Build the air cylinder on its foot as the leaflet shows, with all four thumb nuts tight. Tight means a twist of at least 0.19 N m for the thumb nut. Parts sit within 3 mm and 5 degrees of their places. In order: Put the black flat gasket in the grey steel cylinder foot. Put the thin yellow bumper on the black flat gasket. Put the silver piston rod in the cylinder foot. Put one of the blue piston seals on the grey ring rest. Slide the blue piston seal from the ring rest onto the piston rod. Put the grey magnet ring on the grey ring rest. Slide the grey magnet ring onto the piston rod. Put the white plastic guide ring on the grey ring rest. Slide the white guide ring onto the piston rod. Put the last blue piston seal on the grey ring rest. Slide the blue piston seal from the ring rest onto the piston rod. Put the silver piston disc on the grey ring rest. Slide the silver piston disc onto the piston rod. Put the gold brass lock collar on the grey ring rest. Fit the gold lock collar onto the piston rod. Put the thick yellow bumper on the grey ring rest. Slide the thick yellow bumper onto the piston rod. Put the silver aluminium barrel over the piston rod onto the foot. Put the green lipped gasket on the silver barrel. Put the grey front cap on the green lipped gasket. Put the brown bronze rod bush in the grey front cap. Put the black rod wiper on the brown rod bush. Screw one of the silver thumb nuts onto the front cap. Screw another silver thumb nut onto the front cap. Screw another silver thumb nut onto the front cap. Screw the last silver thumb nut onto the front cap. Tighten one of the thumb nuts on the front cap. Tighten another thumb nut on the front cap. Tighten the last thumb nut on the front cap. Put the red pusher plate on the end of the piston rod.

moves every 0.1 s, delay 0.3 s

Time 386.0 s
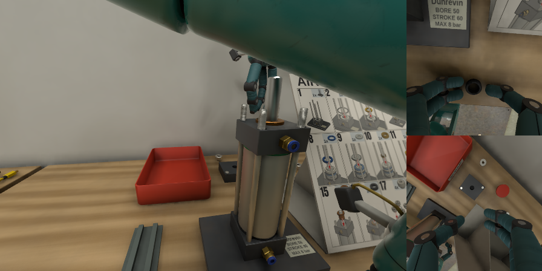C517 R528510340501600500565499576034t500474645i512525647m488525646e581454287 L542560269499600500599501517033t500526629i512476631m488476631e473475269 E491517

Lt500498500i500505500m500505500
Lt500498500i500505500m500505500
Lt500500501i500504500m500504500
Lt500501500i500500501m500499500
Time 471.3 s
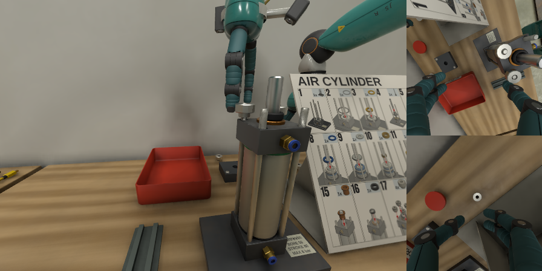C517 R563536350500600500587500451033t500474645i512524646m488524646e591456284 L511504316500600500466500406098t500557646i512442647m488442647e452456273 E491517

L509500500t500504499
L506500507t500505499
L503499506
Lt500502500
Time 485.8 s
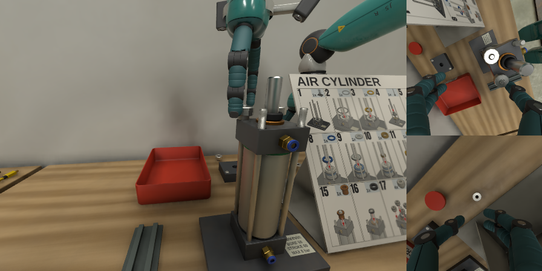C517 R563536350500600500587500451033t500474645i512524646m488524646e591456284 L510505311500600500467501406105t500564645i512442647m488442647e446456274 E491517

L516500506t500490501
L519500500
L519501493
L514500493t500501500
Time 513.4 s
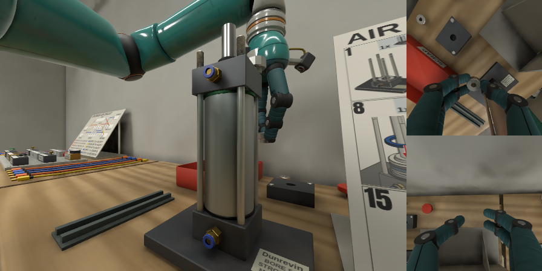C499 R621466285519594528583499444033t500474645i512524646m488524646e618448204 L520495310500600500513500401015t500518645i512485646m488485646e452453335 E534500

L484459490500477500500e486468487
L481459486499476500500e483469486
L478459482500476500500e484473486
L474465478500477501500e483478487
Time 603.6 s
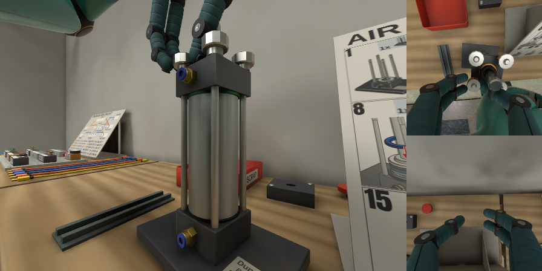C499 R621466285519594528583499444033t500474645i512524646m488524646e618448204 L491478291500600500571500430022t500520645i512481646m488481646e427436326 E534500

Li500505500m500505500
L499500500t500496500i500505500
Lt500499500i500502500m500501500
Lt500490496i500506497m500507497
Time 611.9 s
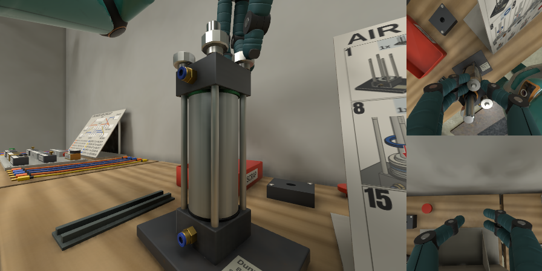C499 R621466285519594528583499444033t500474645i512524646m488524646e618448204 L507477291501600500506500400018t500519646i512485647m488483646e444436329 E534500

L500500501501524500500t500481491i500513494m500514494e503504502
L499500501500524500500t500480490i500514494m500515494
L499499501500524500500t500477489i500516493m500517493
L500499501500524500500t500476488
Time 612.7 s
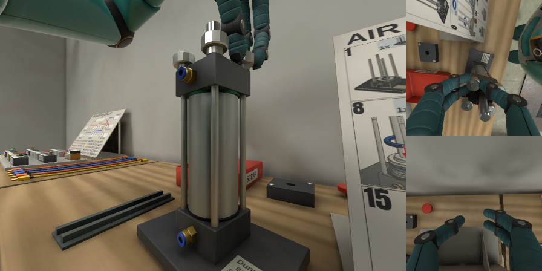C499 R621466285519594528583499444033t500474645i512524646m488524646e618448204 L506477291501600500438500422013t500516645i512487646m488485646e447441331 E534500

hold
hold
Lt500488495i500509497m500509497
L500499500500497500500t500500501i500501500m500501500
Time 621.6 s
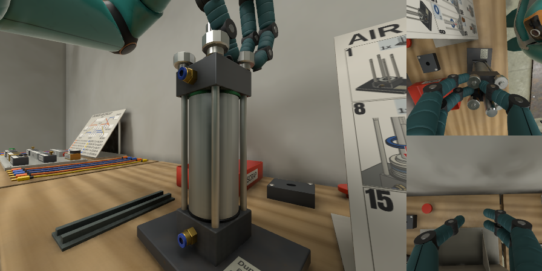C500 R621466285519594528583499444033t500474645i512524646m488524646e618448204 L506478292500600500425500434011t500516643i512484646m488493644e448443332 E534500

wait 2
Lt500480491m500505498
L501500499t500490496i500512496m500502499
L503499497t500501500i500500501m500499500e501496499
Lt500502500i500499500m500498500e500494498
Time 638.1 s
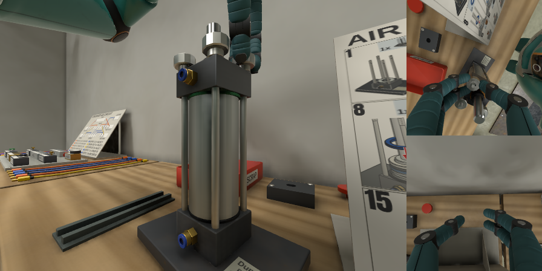C499 R621466285519594528583499444033t500474645i512524646m488524646e618448204 L506478291500600500464500407012t500516644i512485646m488487645e445438330 E534500

L501500500500505500500
L502500500500504500500
L502500501500504500500
L502499501500504500500
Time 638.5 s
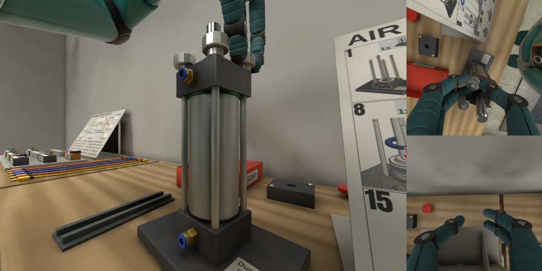C499 R621466285519594528583499444033t500474645i512524646m488524646e618448204 L506478291500600500454500411012t500516644i512485646m488488645e446439330 E534500

L502499501500504499500
L502500500500504499500
L502500500500504500500t500478489m500511495
L502500500500504500500
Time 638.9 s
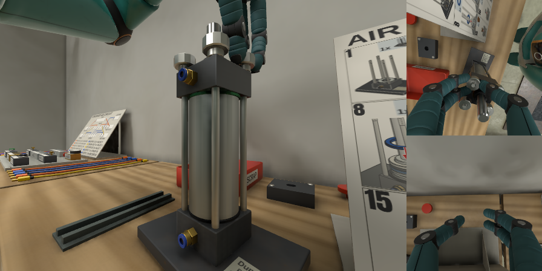C499 R621466285519594528583499444033t500474645i512524646m488524646e618448204 L506478291500600500450500413012t500516644i512485646m488488645e446439330 E534500

L502500500500504500500
L501500500500499500500
hold
hold
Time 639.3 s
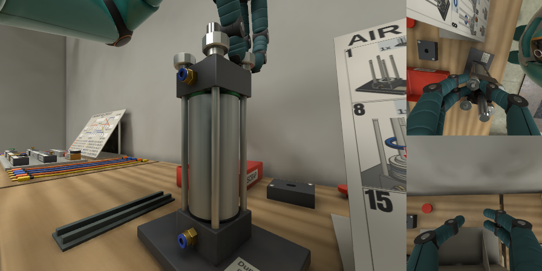C499 R621466285520594528583499444033t500474645i512524646m488524646e618448204 L506478291500600500446500416012t500516644i512484646m488488645e446439330 E534500

hold
hold
L502500500500504500500
L503499500500507500500
L502499500500508500500
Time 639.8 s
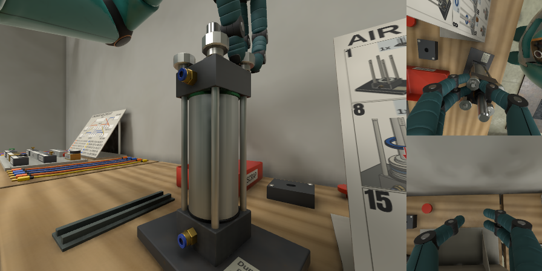C499 R621466285519594528583499444033t500474645i512524646m488524646e618448204 L506478291500600500448500414012t500516644i512484646m488488645e446439330 E534500

L502499501500508500500
L501500500500498500500
Lt500477489i500520491m500510496
hold
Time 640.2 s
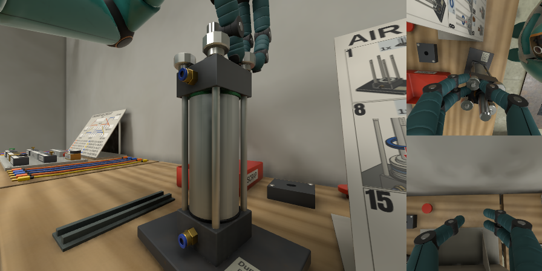C499 R621466285520594528583499444033t500474645i512524646m488524646e618448204 L506478291500600500440500420013t500516644i512484646m488489645e447440331 E534500

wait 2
Lt500485494i500514495m500507498
Lt500496499i500503499m500502500
Lt500501500i500499500m500499500
Lt500502500i500498500m500497500
Lt500503500i500497500m500496500
Lt500503500i500496500m500496500
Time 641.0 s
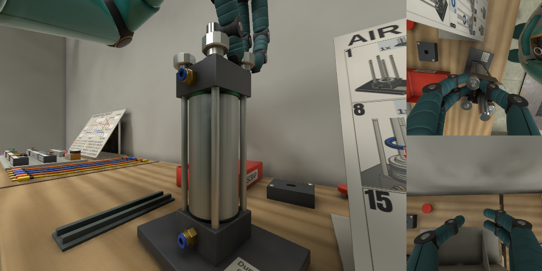C499 R621466285519594528583499444033t500474645i512524646m488524646e618448204 L506478291500600500444500417015t500518645i512483646m488488645e446440331 E534500

hold
Lm500498500
hold
hold
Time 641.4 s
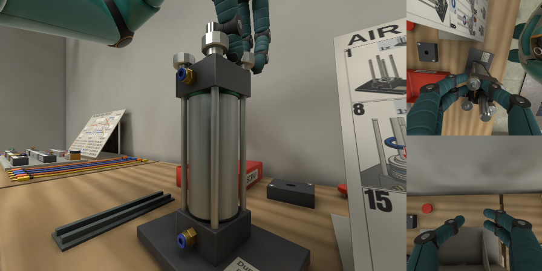C499 R621466285519594528583499444033t500474645i512524646m488524646e618448204 L506478291500600500444500417023t500521645i512479646m488483645e446440331 E534500

Lm500498500
L500499500t500501500i500499500m500497500
L500498501t500502500m500496501
L500494500
L500491500
L500488499m500498500
L500486499m500499500
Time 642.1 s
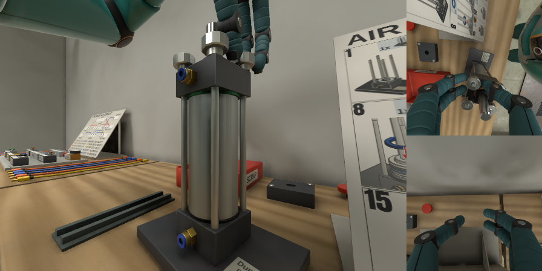C499 R621466285519594528583499444033t500474645i512524646m488524646e618448204 L506477291500600500444500417028t500523645i512478646m488479646e447440330 E534500

L501484500e501490495
L501481501t500501500e498486493
L501479501e497483491
L501477500e498483491
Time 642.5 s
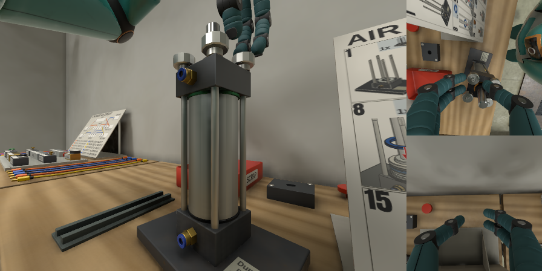C499 R621466285519594528583499444033t500474645i512524646m488524646e618448204 L506471291500600500444500417029t500523645i512478646m488477646e447437329 E534500

L502476501e500484491
L504475503500501500500e500484490
L506473507e503487492
L509473513500502499500
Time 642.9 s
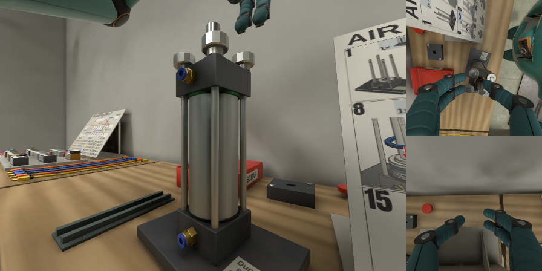C499 R621466285519594528583499444033t500474645i512524646m488524646e618448204 L507461291500600500444500417030t500524645i512478646m488477646e446429325 E534500

L513478519500502498500e507493495
L518485523500502498500e507492494
L523492524500502499500e512496496
L527500525500503498500e517502500
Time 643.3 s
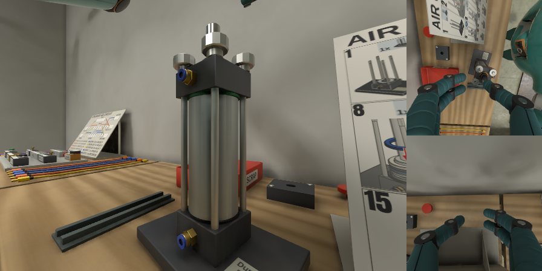C499 R621467285519594528583499444033t500474645i512524646m488524646e618448204 L511450297501600499442500419030t500524645i512478646m488477646e449425322 E534500

L530510526499503498500e516503501
L532516527499503498500e515503500
L532522525500503497500e518508503
L533527523500504497500e519515506
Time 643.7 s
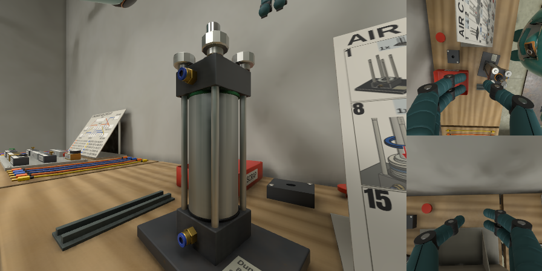C499 R621466285519594528583499444033t500474645i512524646m488524646e618448204 L522450307504600498439500421030t500524645i512478646m488477646e455425321 E534500

L535531521499504497500e522517506
L536536519499504497500e523518505
L535538515499504497500
L533539513499504497500
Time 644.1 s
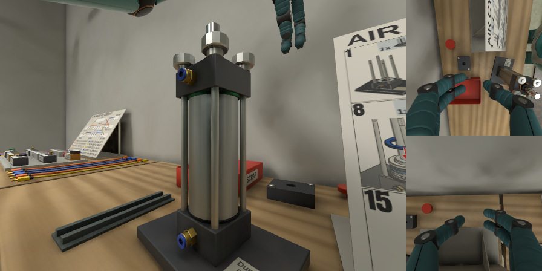C499 R621466285520594528583499444033t500474645i512524646m488524646e618448204 L537461318507600496435501424030t500524645i512478646m488477646e464430323 E534500

L531540513499504497500
L530541513499504497500
L530542511499504497500
L529542507499503497500
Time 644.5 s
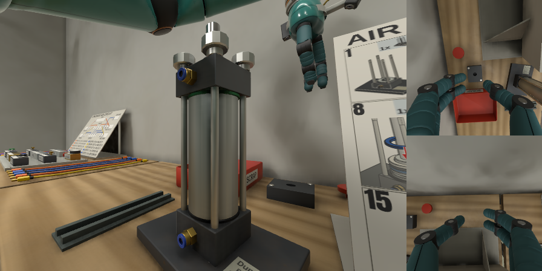C499 R621466285520594528583499444033t500474645i512524646m488524646e618448204 L552478324510599493430502429030t500524645i512478646m488477646e474439325 E534500

L526540503499503497500
L523537501500503497500
L519534501500502498500
L516532501499502498500
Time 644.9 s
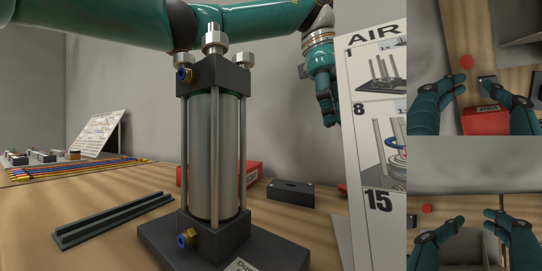C499 R621466285520594528583499444033t500474645i512524646m488524646e618448204 L564496327513599491426503432030t500524645i512478646m488477646e483450325 E534500

L513530500499502498500
L509527499
L504523499
L501518499
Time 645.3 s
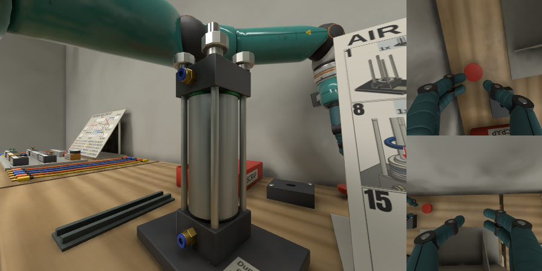C499 R621466285519594528583499444033t500474645i512524646m488524646e618448204 L572510327515598489424504435030t500524645i512478646m488477646e489458324 E534500

hold
L500502500
hold
hold
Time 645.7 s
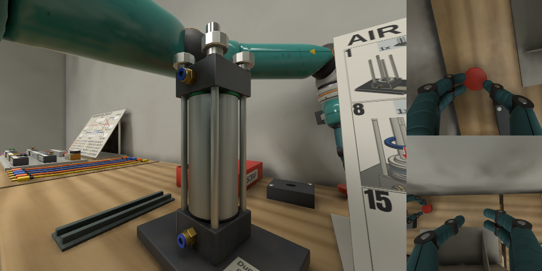C499 R621466285519594528583499444033t500474645i512524646m488524646e618448204 L573518327515598489424505435030t500524645i512478646m488477646e490462324 E534500

L499505500500501500500t500506500i500493500m500493500
L499510500t500515500i500484500m500485500
L499512499t500517500i500483500m500483500
L499511498
L499510499
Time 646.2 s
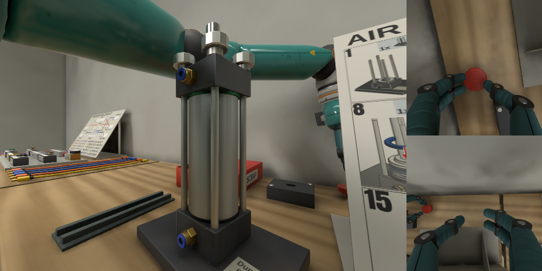C499 R621466285519594528583499444033t500474645i512524646m488524646e618448204 L572519327515598489424505436036t500527645i512474646m488474646e489464324 E534500

L500509500
L500508500
L500507500
hold
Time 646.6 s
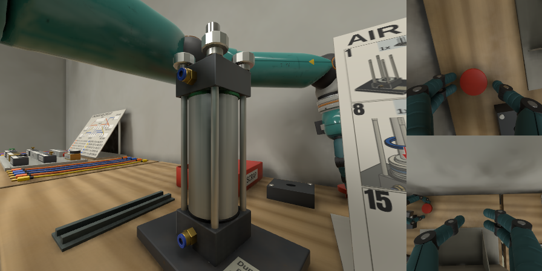C499 R621466285519594528583499444033t500474645i512524646m488524646e618448204 L572524327515598489424505436065t500542645i512460646m488460646e489466325 E534500

hold
hold
L501500501t500495500i500505500m500505500
hold
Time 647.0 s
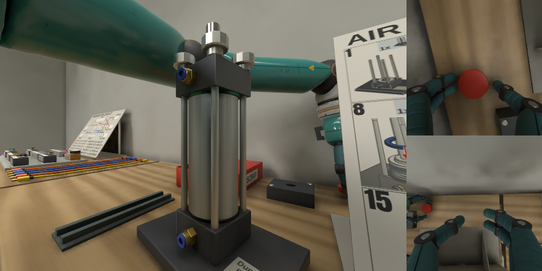C499 R621466285519594528583499444033t500474645i512524646m488524646e618448204 L572526326515598489424505436066t500542645i512460646m488459646e489467325 E534500

L501500501t500495500i500505500m500505500
Lt500495500i500505500m500505500
L501500500t500495500i500505500m500505500
Lt500496500i500505500m500505500
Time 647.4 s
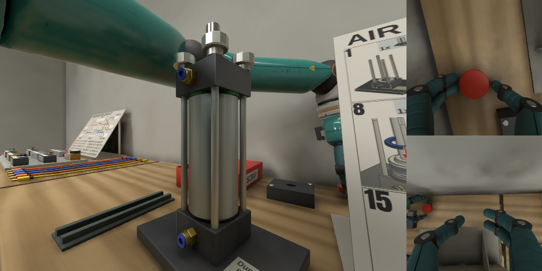C499 R621466285519594528583499444033t500474645i512524646m488524646e618448204 L572526327515598489424505436057t500538645i512464646m488464646e489467325 E534500

Lt500495500i500505500m500505500
Lt500500501i500500501m500500501
L500500499t500494499i500504499m500504499
Lt500487497i500509498m500509498
Lt500483495i500513497m500513497
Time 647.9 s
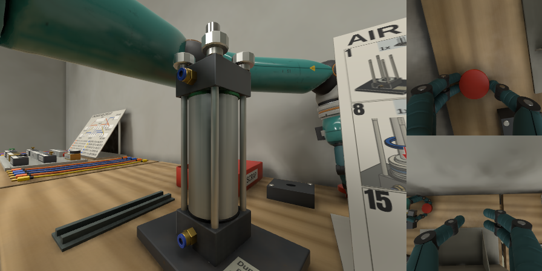C499 R621466285519594528583499444033t500474645i512524646m488524646e618448204 L573526327515598489424505436049t500534646i512468647m488468647e490467325 E534500

L500500500500500499500t500484496
Lt500483496i500514497m500514497
L499500501
L500500501
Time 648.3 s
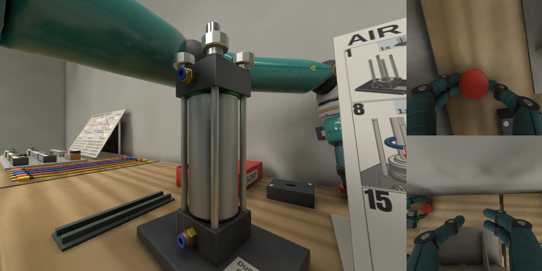C499 R621466285519594528583499444033t500474645i512524646m488524646e618448204 L573526327516598489424505436046t500532645i512469646m488469646e489467325 E534500

hold
hold
L500496500
L500491500
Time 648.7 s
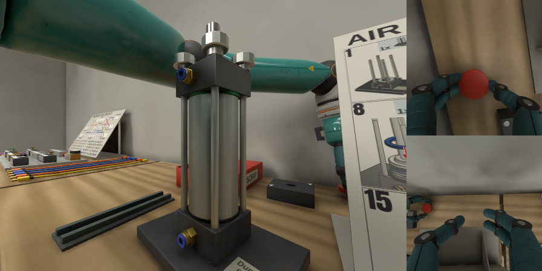C499 R621466285519594528583499444033t500474645i512524646m488524646e618448204 L573526327516598489424505436046t500532645i512469646m488469646e489467325 E534500

L499487500
L498486500
L498484500
L497482499
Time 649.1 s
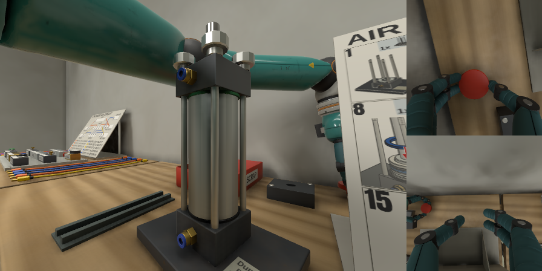C499 R621466285519594528583499444033t500474645i512524646m488524646e618448204 L573523327516598489424505436046t500532645i512469646m488469646e489465325 E534500

L494480499500500501500
L491479500
L487476500
L485473500
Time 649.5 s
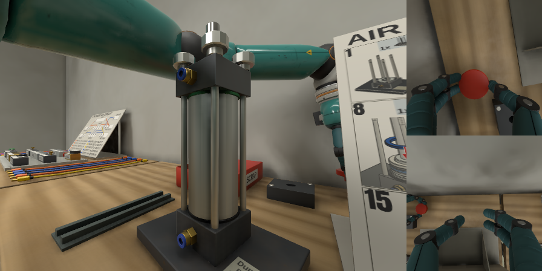C499 R621466285519594528583499444033t500474645i512524646m488524646e618448204 L571516327516598489424505436046t500532645i512469646m488469646e487461325 E534500

L482471499500500501500
L480470498
L478469496500500501500
L476467495
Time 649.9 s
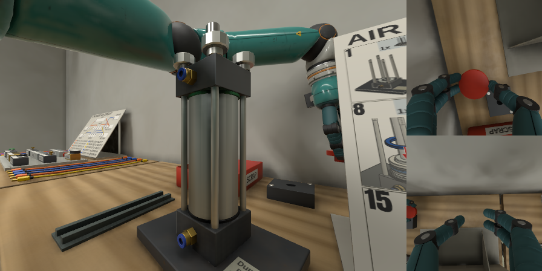C499 R621466285519594528583499444033t500474645i512524646m488524646e618448204 L564504327515598489424505436046t500532645i512469646m488469646e482455327 E534500

L473466494500500501500e477479502
L470466493
L467468489500500502500
L464469486
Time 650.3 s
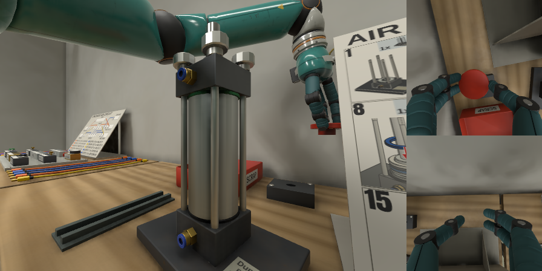C499 R621466285519594528583499444033t500474645i512524646m488524646e618448204 L554490325515598490424505436046t500532645i512469646m488469646e472447329 E534500

L464469485
L464470485500500501500
L464471482500500502500
L463472479500500502500e474484495
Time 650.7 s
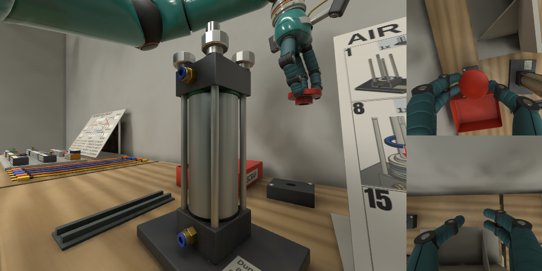C499 R621466285519594528583499444033t500474645i512524646m488524646e618448204 L539476319513599490424504436046t500532645i512469646m488469646e460440330 E534500

L464476477e473484494
L465479475500500501500
L466483475500500502500
L468486477
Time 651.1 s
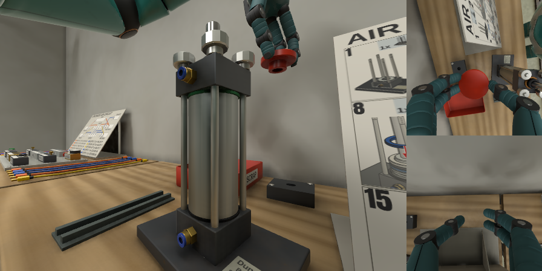C499 R621466285519594528583499444033t500474645i512524646m488524646e618448204 L523464310512599491424503435046t500532645i512469646m488469646e448434328 E534500

L471490478
L473494478500501501500
L475497480e482496495
L478501482500500501500e482497495
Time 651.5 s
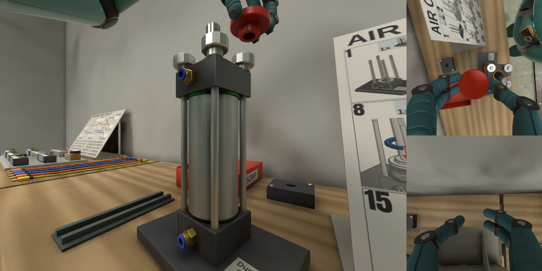C499 R621467285519594528583499444033t500474645i512524646m488524646e618448204 L509458300511599491424503435046t500532645i512469646m488469646e438432326 E534500

L484508487
L491513493
L496510498
hold
